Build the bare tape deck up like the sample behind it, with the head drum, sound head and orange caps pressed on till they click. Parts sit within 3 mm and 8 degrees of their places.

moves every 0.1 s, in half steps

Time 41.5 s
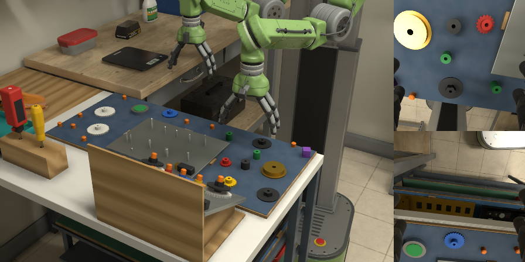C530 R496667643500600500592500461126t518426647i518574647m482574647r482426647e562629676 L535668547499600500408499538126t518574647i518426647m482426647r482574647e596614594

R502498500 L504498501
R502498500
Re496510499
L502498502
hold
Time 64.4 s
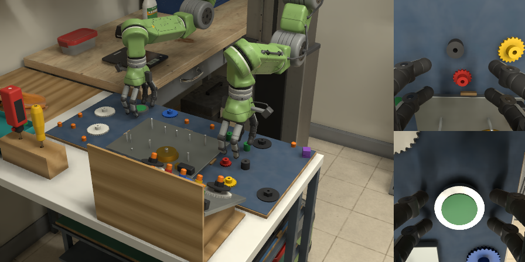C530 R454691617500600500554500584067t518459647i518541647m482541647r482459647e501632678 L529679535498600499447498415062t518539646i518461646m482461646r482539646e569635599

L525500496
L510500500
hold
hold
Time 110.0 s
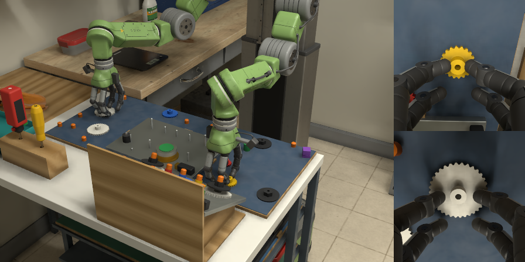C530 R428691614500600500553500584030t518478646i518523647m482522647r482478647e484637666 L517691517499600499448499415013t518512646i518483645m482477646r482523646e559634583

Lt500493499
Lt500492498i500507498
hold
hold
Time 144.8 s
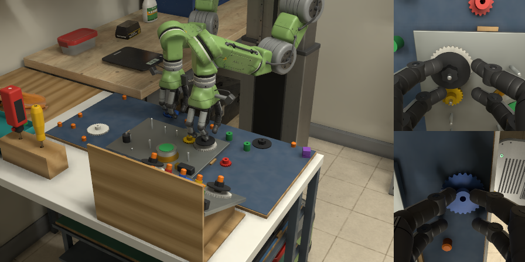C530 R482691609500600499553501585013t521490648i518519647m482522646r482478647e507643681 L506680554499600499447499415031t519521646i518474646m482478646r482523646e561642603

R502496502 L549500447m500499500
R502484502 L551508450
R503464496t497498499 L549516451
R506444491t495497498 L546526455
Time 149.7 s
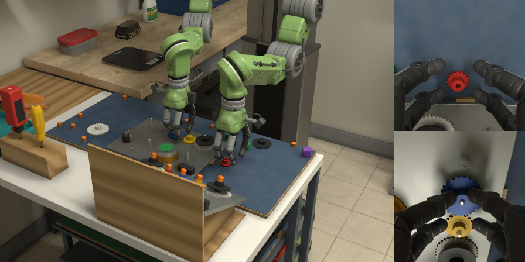C530 R488687570500600500545500589011t518490646i518517649m482522646r482478647e501634646 L523687535499600499447499415029t518522646i518477646m482477646r482523646e566642598

R500504502
R500502502
R500502502
hold
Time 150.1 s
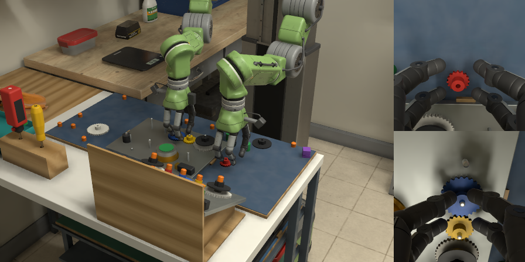C530 R488688570500600500545500589010t518490646i518516649m482522646r482478647e501634646 L523687535499600499447499415029t518522646i518477646m482477646r482523646e566642598

Rt502498501
R501500504t502496501
Rt503496501
R500500502t502497501
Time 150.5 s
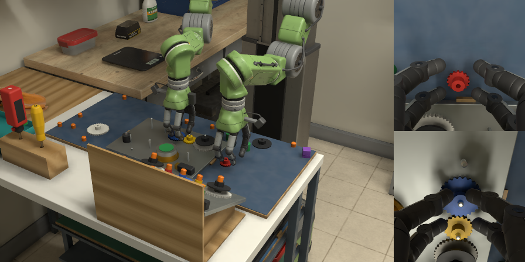C530 R488688570500600500545500589012t520487647i518515649m482522646r482478647e501634646 L523687535499600499447499415029t518522646i518477646m482477646r482523646e566642598

Rt499493499i500506497m500498500r500502500
Rt498491499i500510497m500501500r500499500
Ri500511497m500501500r500499500
Ri500506499
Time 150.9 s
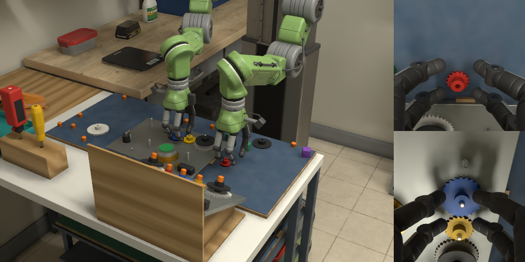C530 R488688570500600500545500589030t519478646i518524646m482523646r482477647e501634646 L523687535500600499447499415029t518522646i518477646m482477646r482523646e566642598

R502492502i500501501
R502484502
R497472504
R491458505
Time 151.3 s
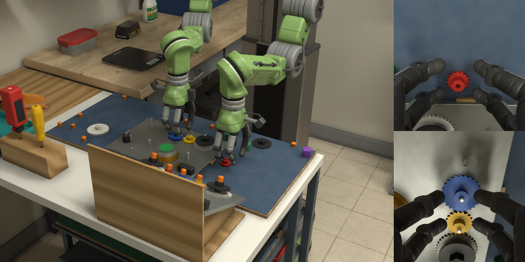C530 R487684570500600499545501589031t518477646i518524647m482523646r482477647e501634646 L523687535499600499447499415029t518522646i518477646m482477646r482523646e566642598

R472458510
R444474517500502500500
R428488520500504500500
R424494520500504500500
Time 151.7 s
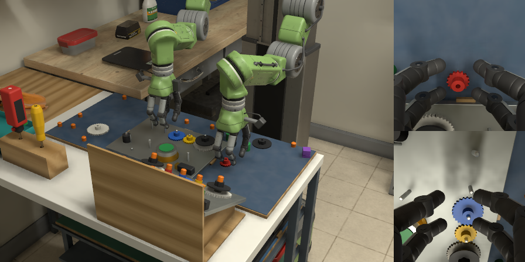C530 R477679573500600499546501589030t518477646i518523647m482523646r482477647e497632646 L523687535499600499447499415029t518522646i518477646m482477646r482523646e566642598

R422496520500504500500 L500500502
R421498523500504500500 L499504504
R421500525500504502500 L499508506
R419500523500504502500 L499510506
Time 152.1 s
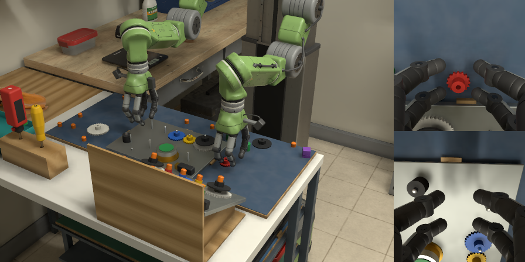C530 R457679578501600499550501587030t518477646i518523647m482523646r482477647e490631647 L523689535500600499447499415029t518522646i518477646m482477646r482523646e566643598

R419498523500504500500 L499510504500498500500
R419500523500504500500 L499510504
R421508521500504502500 L501510504
R426516518500504502500 L502510502
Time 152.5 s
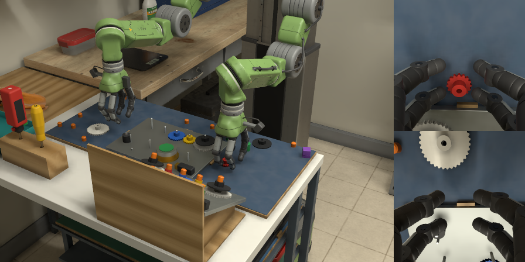C530 R441680581501600499552500586030t518477646i518523647m482523646r482477647e482628646 L523691536500600499448499415029t518522646i518477646m482477646r482523646e566643599

R436524518500504502500 L502506502
R447528516 L502500502500500502500
R461524514
R476516510
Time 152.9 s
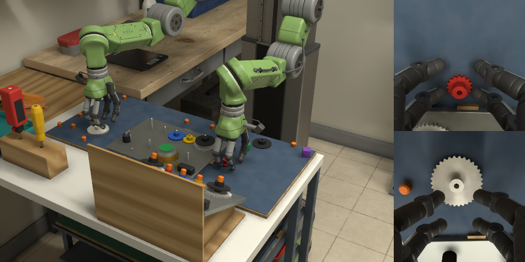C530 R428686585501600499553500585030t518477646i518523647m482523646r482477647e476627646 L523692536499600499448499415029t518522646i518477646m482477646r482523646e567644599

R487508504
hold
hold
R502498502
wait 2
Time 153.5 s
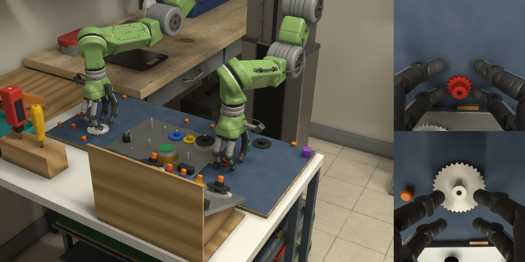C530 R427687585500600499553501585030t518477646i518523647m482523646r482477647e475627646 L523692536499600499448499415029t518522646i518477646m482477646r482523646e567644599

L502500500
hold
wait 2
Lm500504501r500496501
hold
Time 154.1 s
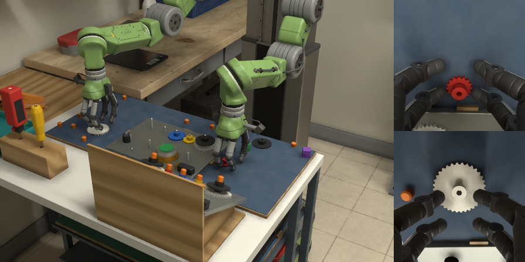C530 R427687585500600499553501585030t518477646i518523647m482523646r482477647e475627646 L523692536499600499448499415029t518522646i518477646m482477647r482522647e567644599

Lm500504501r500495501
Lm500506500r500494500
Lm500506499r500493499
Lm500507499r500493499
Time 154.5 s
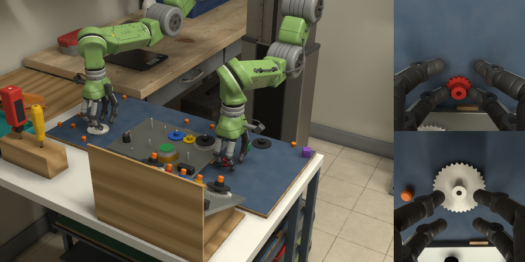C530 R427687585500600499553501585030t518477646i518523647m482523646r482477647e475627646 L523692536499600499448499415029t518522646i518477646m482482647r482517648e567644599

Lm500507499r500493498
Lr500493498
Lm500507499r500492498
hold
Lm500508498r500491497
Lm500510497r500490496
Lm500504499r500496499
Lm500501500r500499500
Li500499500m500499500r500501500
L502500502t500501500
Lt500499500i500501500
Lt500498500i500502500r500501500
L502498500i500503500m500499500
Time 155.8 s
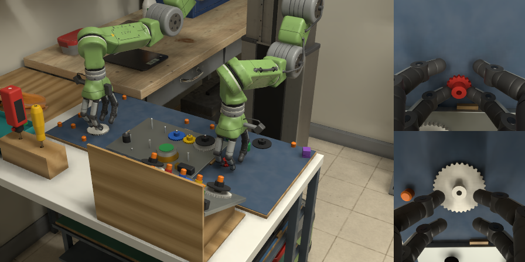C530 R427687585500600499553501585030t518477646i518523647m482523646r482477647e475627646 L523692536499600499448499415027t518521646i518478646m482483648r482517648e567644599

hold
Lm500498500
Lm500506499r500495499
hold
Lr500495499
Lm500509497r500492498
Lm500510496r500490496
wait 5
Lm500503499r500497499
Lm500500501r500499500
Lt500501500i500499500m500499500r500501500
Lt500502500i500498500m500498500r500502500
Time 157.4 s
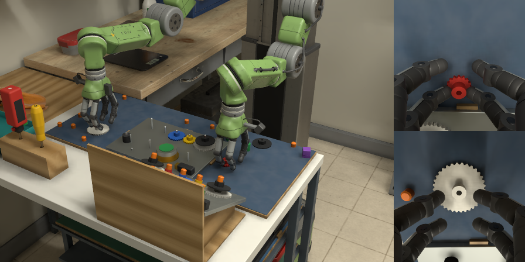C530 R427687585500600499553501585030t518477646i518523647m482523646r482477647e475627646 L523691536499600499448499415026t518521646i518479646m482484648r482516648e567643599

L502500502t500503500i500497500m500497500r500503500
Lt500501500i500499500
Lt500498500i500501500
hold
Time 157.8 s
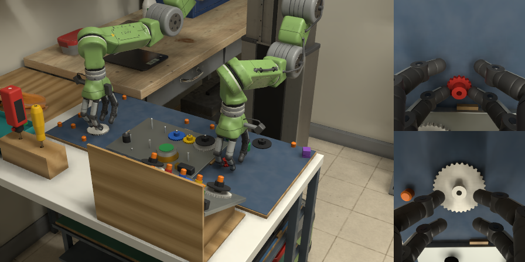C530 R427687585500600499553501585030t518477646i518523647m482523646r482477647e475627646 L523692536499600499448499415029t518523646i518478646m482481648r482519648e567644599

Lm500498499r500502499
Lm500496499r500504499
Lt500501500m500497499r500503499
L502496502
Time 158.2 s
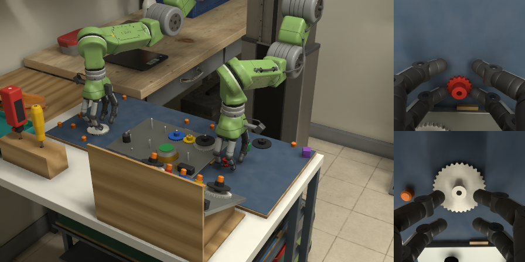C530 R427687585500600499553501585030t518477646i518523647m482523646r482477647e475627646 L523692536499600499448499415026t518521646i518479646m482478647r482521647e567644599

hold
hold
L502498502
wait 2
Lm500506500r500495500
hold
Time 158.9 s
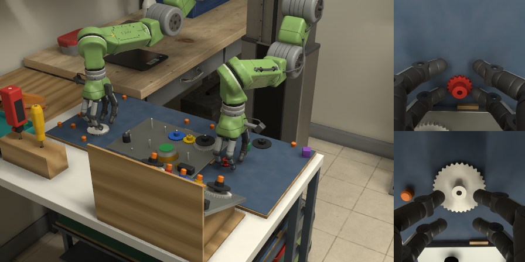C530 R427687585500600499553501585030t518477646i518523647m482523646r482477647e475627646 L523691536499600499448499415027t518522646i518479646m482478647r482522647e567644599

Lm500506500r500495500
Lm500506499r500494500
Lm500506499r500494500
hold
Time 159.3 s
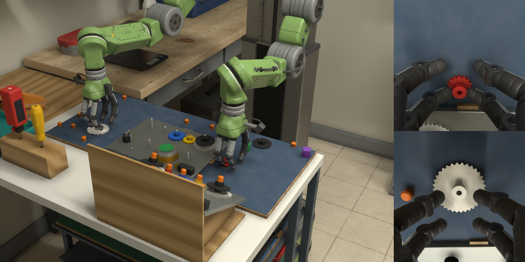C530 R427687585500600499553501585030t518477646i518523647m482523646r482477647e475627646 L523691536499600499448499415027t518522646i518479646m482485647r482515648e567644599

Lm500506499r500493499
Lm500507499r500492498
Lr500491497
Lm500508498r500490496
Lm500510496
Lr500490496
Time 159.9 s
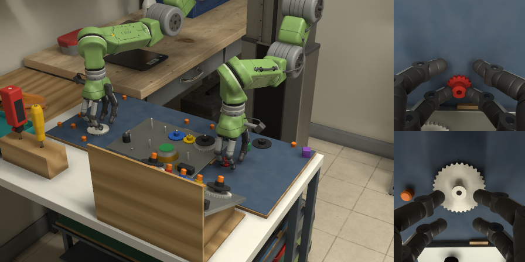C530 R427687585500600499553501585030t518477646i518523647m482523646r482477647e475627646 L523691536499600499448499415027t518522646i518479646m482486648r482514648e567643599

L502498502
L502488500
L502478500
L502462502
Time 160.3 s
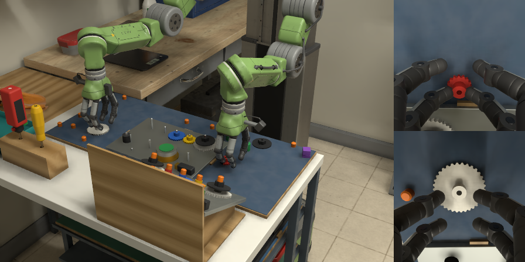C530 R427687585500600499553501585030t518477646i518523647m482523646r482477647e475627646 L523690536499600499448499415027t518522646i518479646m482486648r482514647e567643599

L497450506
L481448519
L464454535
L452472547
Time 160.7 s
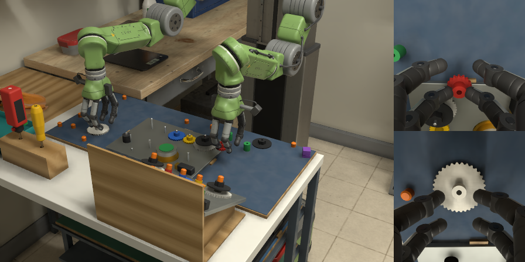C530 R427687585500600499553501585030t518477646i518523647m482523646r482477647e475627646 L519679539499600499448498415027t518522646i518479646m482486648r482514647e564641598

L443490553502500498500
L438496555
L438498555
L440500557
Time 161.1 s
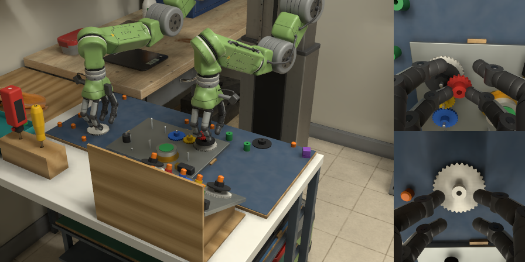C530 R427687585500600499553501585030t518477646i518523647m482523646r482477647e475627646 L506677551500600499448499415027t518522646i518479646m482486648r482514647e559640601

L442498557
L444498556
L444498556
L444498556500500500500
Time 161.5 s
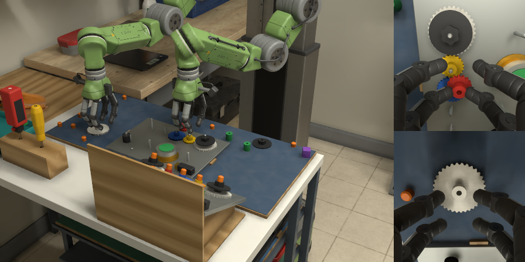C530 R427687585500600499553501585030t518477646i518523647m482523646r482477647e475627646 L493678563500600500448500415027t518522646i518479646m482486648r482514647e553640605

L447500552
L452508545
L461514538
L473516526
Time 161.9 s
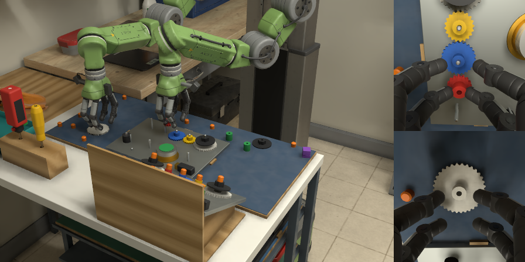C530 R427687585500600499553501585030t518477646i518523647m482523646r482477647e475627646 L481680573501600499448500415027t518522646i518479646m482486648r482514647e547638607

L486512514
L495506507
hold
hold
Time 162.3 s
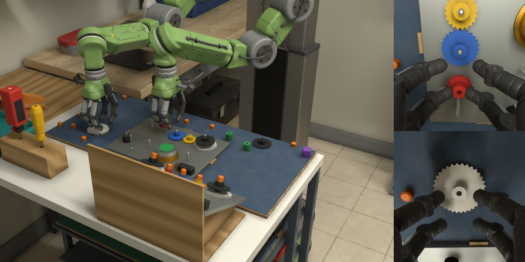C530 R427687585500600499553501585030t518477646i518523647m482523646r482477647e475627646 L479682575500600499448500415027t518522646i518479646m482486648r482514647e546638608

hold
hold
hold
L504498501
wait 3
L502498500500502500500
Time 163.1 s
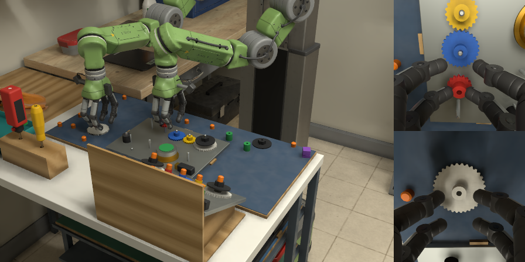C530 R427687585500600499553501585030t518477646i518523647m482523646r482477647e475627646 L479682575500600499448500415027t518522646i518479646m482486648r482514647e547638608

L502500498
L504502499500504500500
L504502501500504500500
L502500502500504500500
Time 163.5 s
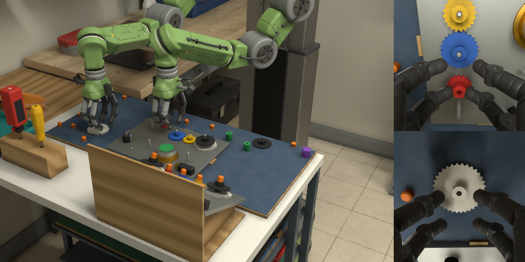C530 R427687585500600499553501585030t518477646i518523647m482523646r482477647e475627646 L479682575500600500446500416027t518522646i518479646m482486648r482514647e547638608

L502500502500504502500
hold
hold
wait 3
L504500501
